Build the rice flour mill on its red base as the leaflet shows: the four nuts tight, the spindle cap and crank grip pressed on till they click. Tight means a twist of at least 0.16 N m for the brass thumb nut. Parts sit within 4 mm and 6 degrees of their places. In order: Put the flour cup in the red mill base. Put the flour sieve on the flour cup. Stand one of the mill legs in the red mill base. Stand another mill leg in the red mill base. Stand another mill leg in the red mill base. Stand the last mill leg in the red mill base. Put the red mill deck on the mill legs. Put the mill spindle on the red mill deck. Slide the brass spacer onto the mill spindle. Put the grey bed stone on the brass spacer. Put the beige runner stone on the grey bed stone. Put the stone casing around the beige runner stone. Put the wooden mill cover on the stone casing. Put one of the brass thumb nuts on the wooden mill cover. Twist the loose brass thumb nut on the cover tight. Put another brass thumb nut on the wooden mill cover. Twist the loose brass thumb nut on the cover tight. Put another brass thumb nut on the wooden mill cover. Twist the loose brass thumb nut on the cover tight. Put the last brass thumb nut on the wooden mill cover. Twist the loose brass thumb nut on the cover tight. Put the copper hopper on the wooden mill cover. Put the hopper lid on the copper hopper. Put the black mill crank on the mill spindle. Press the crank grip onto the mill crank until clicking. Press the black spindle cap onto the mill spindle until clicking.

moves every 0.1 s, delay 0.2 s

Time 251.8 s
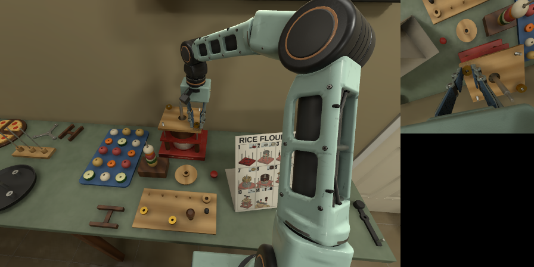C546 R499623384500600500403500526025e544524315 E504546

R500501500501554499500
R500501501500555500500
R500501501500555500500
R500501501501554500500
R500501501501554500500
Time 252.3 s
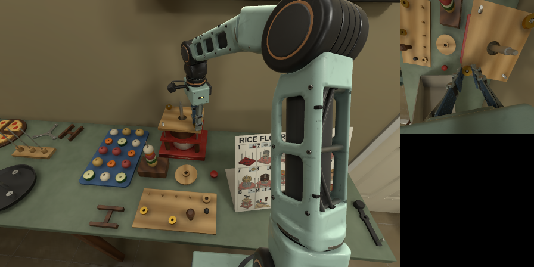C546 R499623384500600500474500597025e536521312 E504546

R500501501500555500500
R500500501501555499500
R500500501501554499500
R500500501501554500500
R500500501501554500500
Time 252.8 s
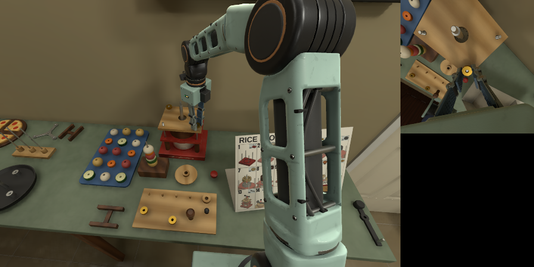C546 R499623383500600500570500571025e529519309 E504546

R501500502501556500500
R501500502501555500500
R501500502501555500500
R501500502501555499500
R501499502501555499500
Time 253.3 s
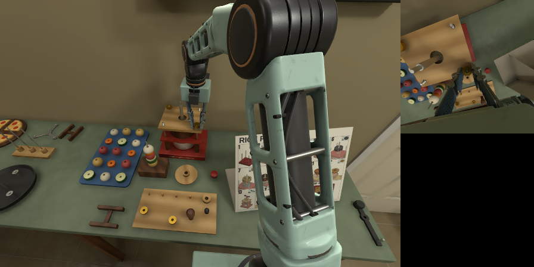C546 R498623383500600500597500476025e523519307 E504546

R501499502501555500500
R502499502501554499500
R502499502502554499500
R502499502502556499500
R502499502501555499500
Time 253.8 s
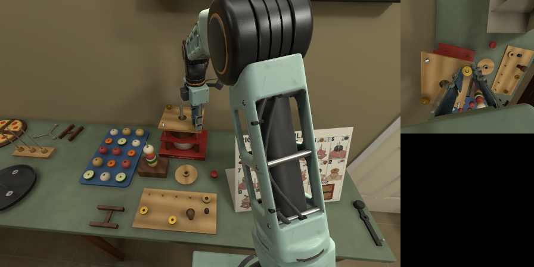C546 R498623383500600499528499404025e516519305 E504546

R502498502502554499500
R503498502502555499500
R503498502502555499500
R503498502502550499500
R502498502501531499500
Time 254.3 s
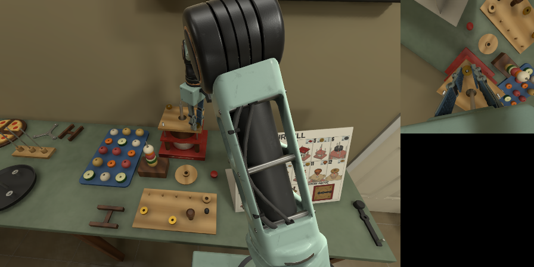C546 R498623383500600500430499428025e509520303 E504546

R502498502501511499500
hold
R502498502501500499500
hold
R502498502501496499515
R502498501500476499511
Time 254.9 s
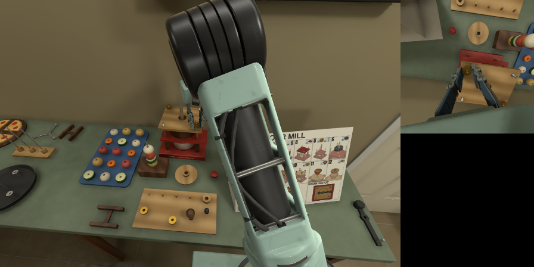C546 R498623383500600500405500469025e506521303 E504546

R502498501500455499500
R500500500500446500500
R499500499499445500500
R499500499499445499500
R499499500500445500500
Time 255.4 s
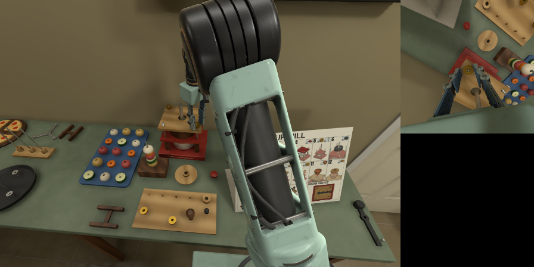C546 R499623384500600501436500423036e510520303 E504546

R499499499499445500500
R500499499499446500500
R500500500499445500500
R500500500499445500500
R500501500500445500500
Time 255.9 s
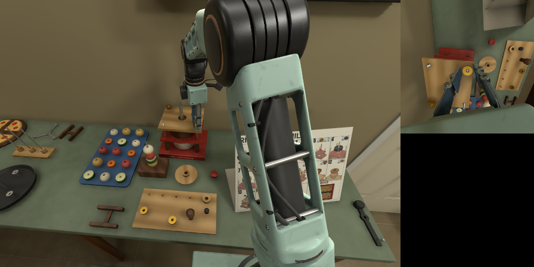C546 R498622383500600500535500406036e516519305 E504546

R500501500500444500500
R500500499499445500500
R500500500499445500500
R500500500499444500500
R500500500499445500500
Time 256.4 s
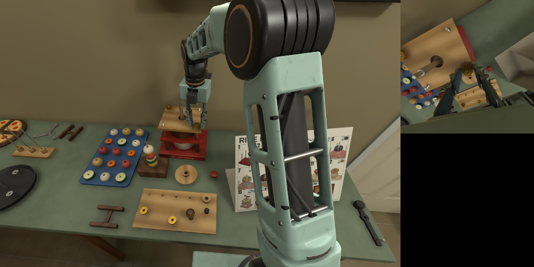C546 R498622383500600501599500484036e523519307 E504546

R500500500500444500500
R500500500500445500500
R500500500500446500500
R500500500499444500500
R500500500499444500500
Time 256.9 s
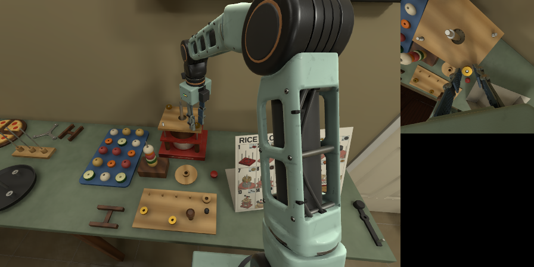C546 R498622383500600501563499578036e529519309 E504546

R500500501500445500500
R500501500500446500500
R500501500500448500485
R500500500500465500500
R500500500500488500500
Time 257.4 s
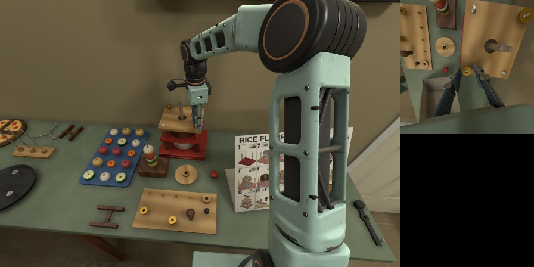C546 R499622384500600500463500593036e536521312 E504546

R499500501500519500500
R499500500500544500500
R499500500501554500492
R499500500501557500500
R499500501501557500500
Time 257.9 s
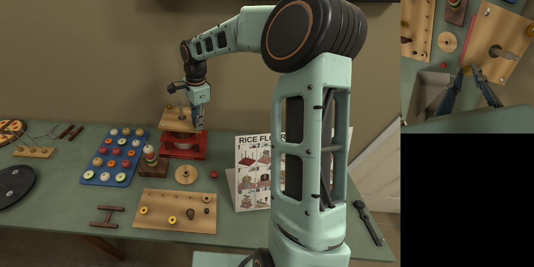C546 R499623384501600500463500593027e536521312 E504546

R499499501501557500500
R499499501501557500500
R499499501501556500500
R499499501501555500500
R499499501501557500500
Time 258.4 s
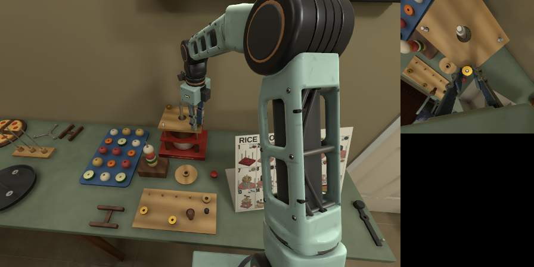C546 R499623383500600500565500576027e529520309 E504546

R499499501502557500500
R500499501502557499500
R500499502501555499500
R500499502501556500500
R500499502501557500500
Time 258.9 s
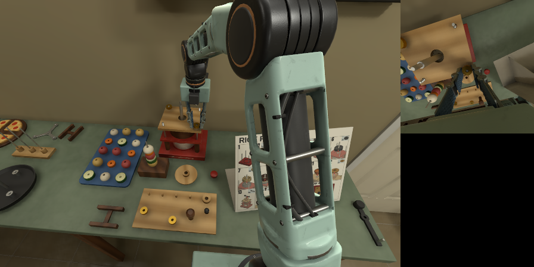C546 R498623383500600500598500480027e522519307 E504546

R500499501501557500500
R500499501501556500500
R500498501501556500500
R501498501501557500500
R501498501502557499500
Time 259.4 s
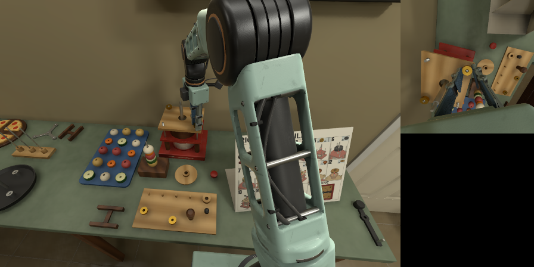C546 R498623383500600500530500405027e516519305 E504546

R501498501502556499500
R501498501501557500500
R501498501501556500500e491502497
R500498501501552500500
R500498501501533500500
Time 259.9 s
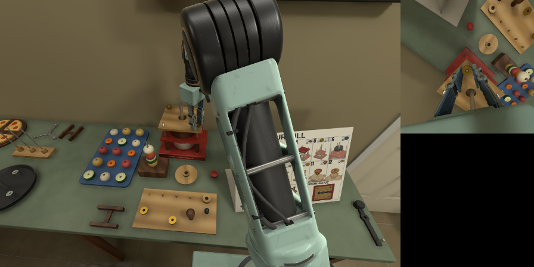C546 R498623383500600500430500428027e509520303 E504546

hold
hold
R500498500501500499500
hold
hold
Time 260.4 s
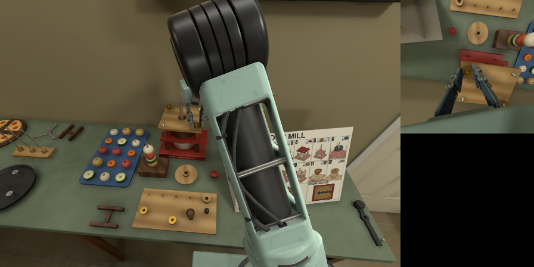C546 R498623383500600500404500471027e506521302 E504546

R500498501500475500514
R500498501499451500509
R501499500499442500500
R500501499499443500500
R499501499499443500500
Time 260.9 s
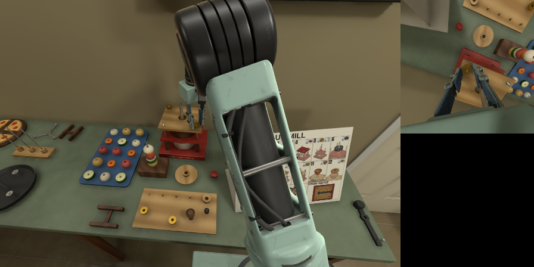C546 R498622384500600501421501439035e509520303 E504546

R500500500499442500500
R500500500499442500500
R500500500500443500500
R500501500500443500500
R501501500499442500500
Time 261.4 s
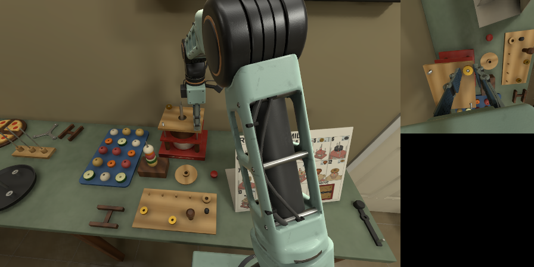C546 R498622384500600500519500402036e516519305 E504546

R500501500499442499500
R500500500499442500500
R500500500499442500500
R501500500500443500500
R500500500500442500500
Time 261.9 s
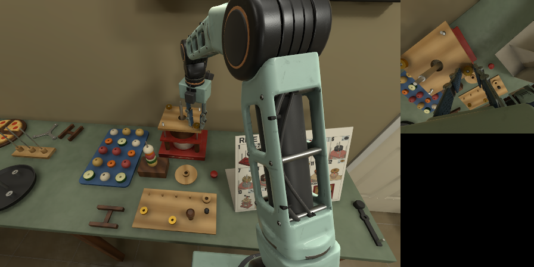C546 R498622384501600500596500472036e523519307 E504546

R499500500499442500500
R500501500499442500500
R500500500499443500500
R500500500500443500500
R499500500500443500500
